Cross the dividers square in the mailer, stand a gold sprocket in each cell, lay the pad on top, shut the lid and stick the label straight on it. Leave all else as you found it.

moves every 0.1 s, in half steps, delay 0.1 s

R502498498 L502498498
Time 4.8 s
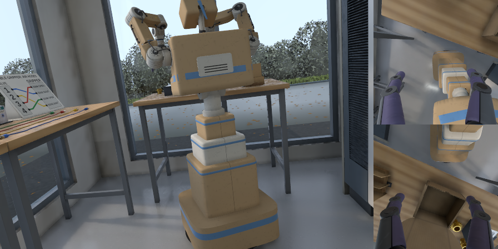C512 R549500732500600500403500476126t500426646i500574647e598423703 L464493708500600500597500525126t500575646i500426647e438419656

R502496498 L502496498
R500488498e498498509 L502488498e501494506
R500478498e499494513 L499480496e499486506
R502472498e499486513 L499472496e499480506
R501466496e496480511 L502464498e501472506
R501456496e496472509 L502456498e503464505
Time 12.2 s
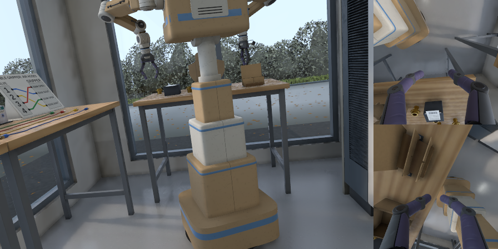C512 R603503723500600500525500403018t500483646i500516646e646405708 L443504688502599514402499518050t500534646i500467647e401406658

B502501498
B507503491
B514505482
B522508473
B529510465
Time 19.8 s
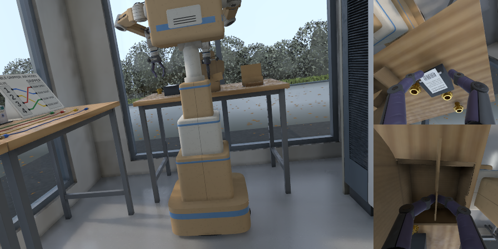C512 R542523758500600497488497401000t500493645i500507646e584423741 L451505760507599512416500554050t500534646i500467647e401406748

R501560496
R502538498
R503526495
R504516497
hold
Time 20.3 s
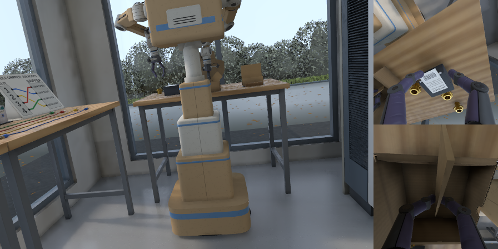C512 R541533758499600497488497401000t500494645i500508645e580432738 L451505760507599512416500554050t500534646i500467647e401406748

hold
R501490496
R495470497e498478509
R482454500
R467442501
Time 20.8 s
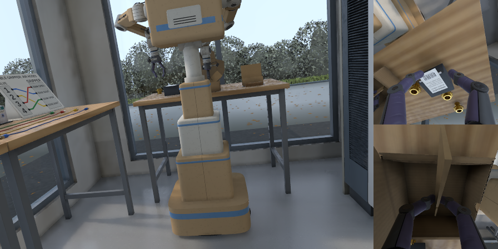C512 R540530759499600498488498401000t500493645i500508646e580430739 L451505760507599512416500554050t500534646i500467647e401406748

R457440501
R451444502
R448452505
R444462503
R452478504
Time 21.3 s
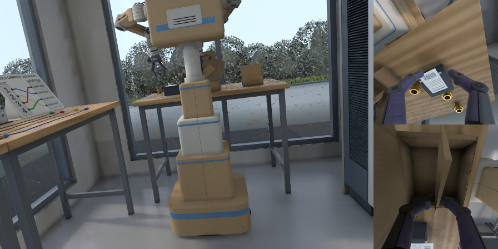C512 R527516760500600498488498401000t500493645i500507646e571421741 L451505760507599512416500554050t500534646i500467647e401406748

R474490501
R495498497
hold
hold
hold
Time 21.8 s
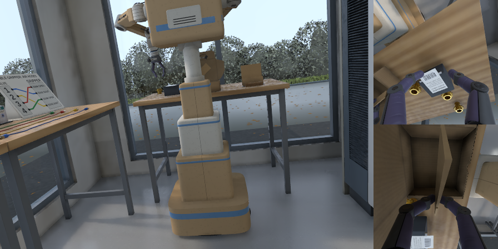C512 R522514761500600497488497401000t500493645i500507646e564420739 L451505760507599512416500554050t500534646i500467647e401406748

R497500496502502510500
R491504496502502518500
R493508497502500522500
R496510499502500520500
R502510498502500508500
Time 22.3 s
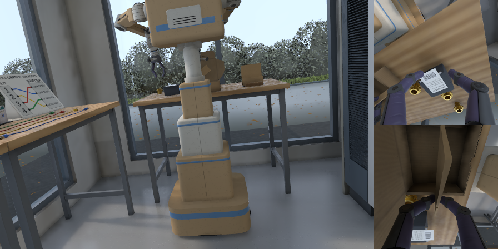C512 R520516761487599499487497401000t500493645i500507646e572422740 L451505760507599512416500554050t500534646i500467647e401406748

R505508497500500498500
R509506494499500494500
R511506496500500492500
R513506495500500490500
R511508496498500490500
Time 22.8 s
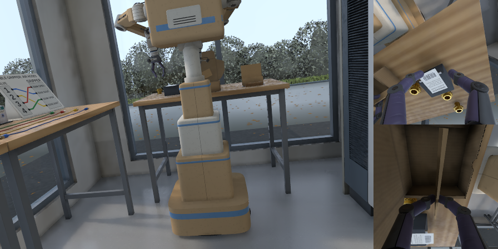C512 R521519761489599499487498401000t500493645i500507646e572424740 L451505760507599512416500554050t500534646i500467647e401406748

R511508496498500492500
R509508496501500494500
R509498496501500494500
R513490495
R525488495499500496500
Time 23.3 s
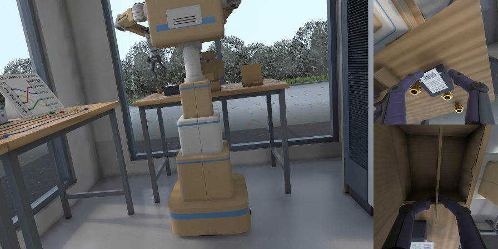C512 R524520760496600498487498401000t500493645i500507646e568424739 L451505760507599512416500554050t500534646i500467647e401406748

R531488494499500496500
R524492495
R511496496
R505496495
hold
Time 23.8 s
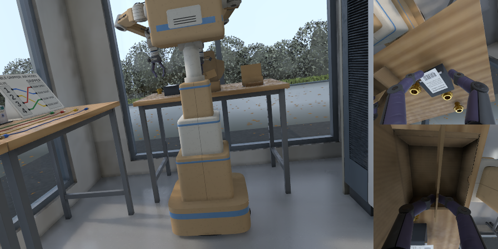C512 R529519760498600498487498401000t500493645i500507646e572423740 L451505760507599512416500554050t500534646i500467647e401406748

hold
hold
R506512499500500512500
R510528498503500526500
R511538496503500534500
R511542496503500532500
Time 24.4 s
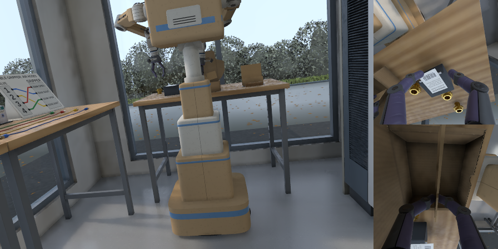C512 R530522760490599498487497401000t500493645i500507646e579426740 L451505760507599512416500554050t500534646i500467647e401406748

R507554496502500522500
R505560497502500512500
R502546498
R502530498
R503514495
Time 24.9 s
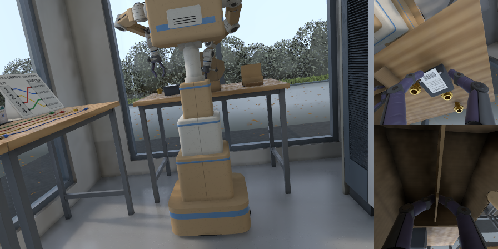C512 R530535760473596500488496401000t500493645i500507646e588436736 L451505760507599512416500554050t500534646i500467647e400406748

hold
hold
hold
Rt500508496i500489495
Rt500503499i500496499
Rt500499500i500501500
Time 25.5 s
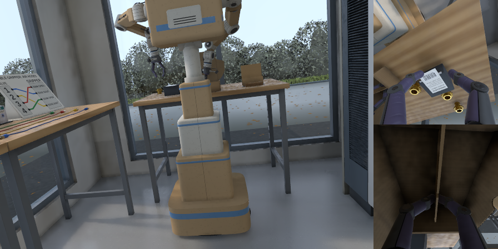C512 R531538759473596500488496401000t500493645i500507646e587438736 L451505760507599512416500554050t500534646i500467647e401406748

Rt500497500i500503500
Rt500495500i500505500
Rt500491500i500508500
Ri500506500
hold
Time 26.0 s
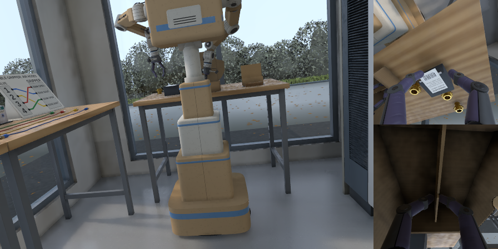C512 R531538759473596500488497401010t500487646i500513646e588438736 L451505760507599512416500554050t500534646i500467647e401406748

R502496498
hold
R502492498
R502488498
R502484498
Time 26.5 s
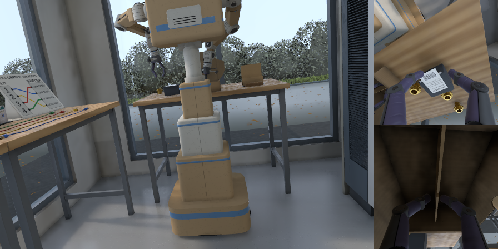C512 R531537759473596500488496401018t500482646i500516646e588437736 L451505760507599512416500554050t500534646i500467647e401406748

R502482498
R502482498
R502486498
R502488498
hold
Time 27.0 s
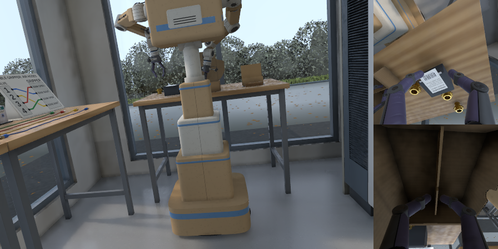C512 R531533759473596500488497401018t500482646i500516646e589435737 L451505760507599512416500554050t500534646i500467647e401406748

hold
hold
R510462498e514472509
R522428496
R547420492502500498500
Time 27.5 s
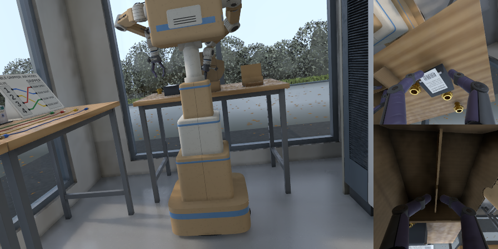C512 R531530760473596500488497401018t500482646i500516646e591433738 L451505760507599512416500554050t500534646i500467647e401406748

R573428489503500493500
R598458482502500491500
R614484479504500489500
R618498478504500489500
R622500479504500489500
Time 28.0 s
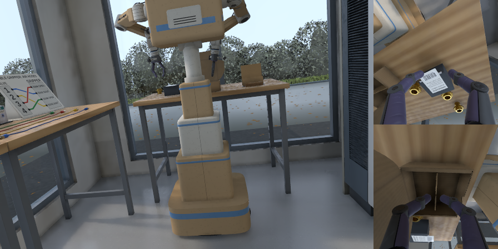C512 R552516757479598504487501401018t500482646i500516646e610422736 L451505760507599512416500554050t500534646i500467647e401406748

R622500479506500489500e572478461
R618498480505500487500
R618498480503500487500
R618500480504502489500
R618498480506502489500
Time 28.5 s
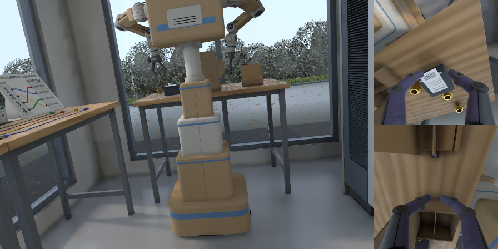C512 R585517752490599508487507401018t500482646i500516646e631417723 L451505760507599512416500554050t500534646i500467647e400406748

R618500480505500487500
R614504480505500487500
R605510484504502489500
R583526495503500493500e517504472
R558540504e501510496
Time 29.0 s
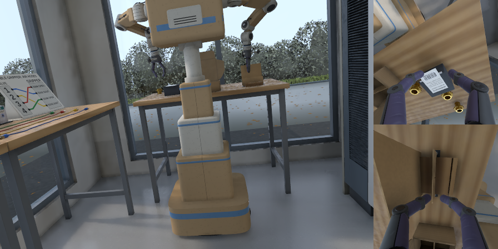C512 R616518748500599513487513402018t500482646i500516646e645415707 L451504760507599512416500554050t500534646i500467647e401406748

R530528506502500498500e495514505
R509510502
hold
hold
hold
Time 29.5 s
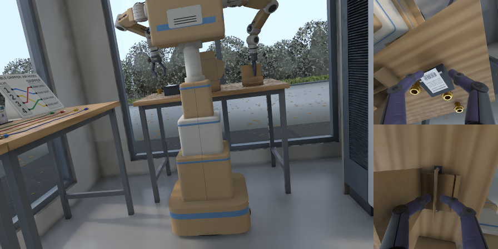C512 R624524749502599514488514402018t500482646i500516646e645417705 L451504760507599512416500554050t500534646i500467647e401406748

hold
hold
hold
R496496499
hold
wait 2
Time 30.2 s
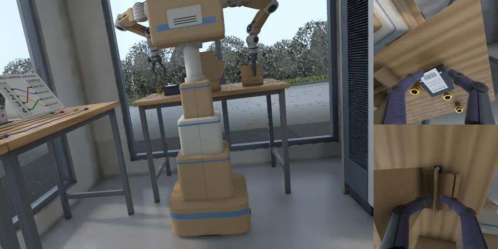C512 R624524749502599514488514402018t500482646i500516646e645417706 L451504760507599512416500554050t500534646i500467647e401406748

R498518502t500504500i500496500
R495538505
R495540505t500504500
R499530504500500500500t500504500i500496500
R500516502494500501500t500504500i500496500
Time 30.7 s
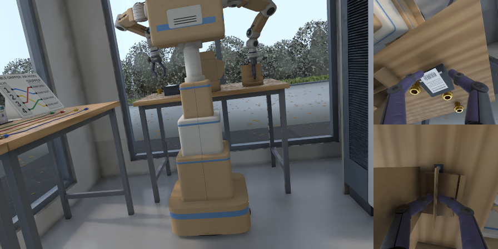C512 R623532750502599513488514402010t500487646i500513646e643421708 L451504760507599512416500554050t500534646i500467647e401406748

R500504498490500502500t500504500i500496500
Rt500504500i500496500
R500496498498500498500t500504500i500496500
R500496498t500502500i500501500
Rt500503498i500494497
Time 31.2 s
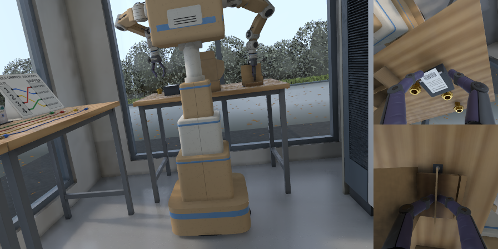C512 R623533750501600508488508401001t500492646i500509647e640422711 L451504760507599512416500554050t500534646i500467647e401406748

R498492498t500506496i500488494
R497464495t500509495i500484492
R492430491i500485493
R477410486498504500500i500486494
R455408481496506501500
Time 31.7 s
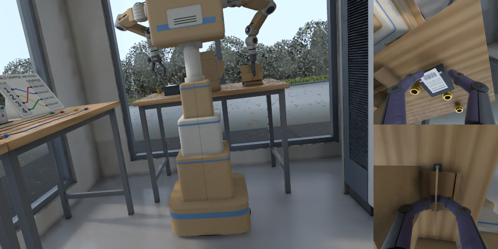C512 R622524749501600509487509401000t500493645i500507645e643418709 L451504760507599512416500554050t500534646i500467647e401406748

R423434481494514501500e484466530
R394470483490522502500
R381490486488528502500
R381496488490532502500
R394498493495540503500
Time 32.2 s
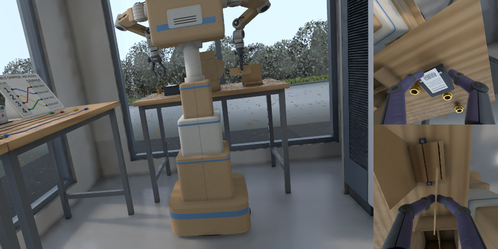C512 R598512745501600502470503405000t500493645i500507646e637412718 L451505760507599512416500554050t500534646i500467647e401406748

R410498498496548503500
R427498501498550502500
R433498504498550500500
R438498507500550500500
R438498507500548502500
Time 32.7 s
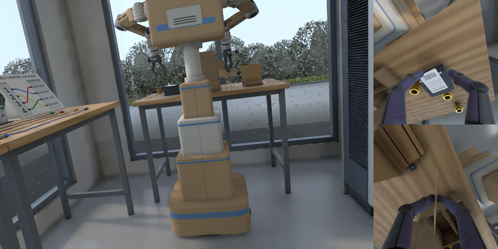C512 R576513746500600500432500427000t500493645i500507646e621417731 L451504760507599512416500554050t500534646i500467647e401406748

R440498504500548502500e448508525
R440498504500550500500e439496529
R440498506500548500500e442496524
R436498507500550502500e441502520
R435498509500550502500
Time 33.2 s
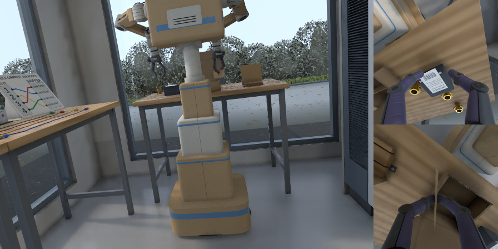C512 R559513748500600500407500464000t500493645i500507646e606418738 L451504760507599512416500554050t500534646i500467647e401406748

R431498512500550502500
R426498517501548504500
R424502520501546504500e428502509
R446520515503532504500e440506504
R471536508502516502500e463520497
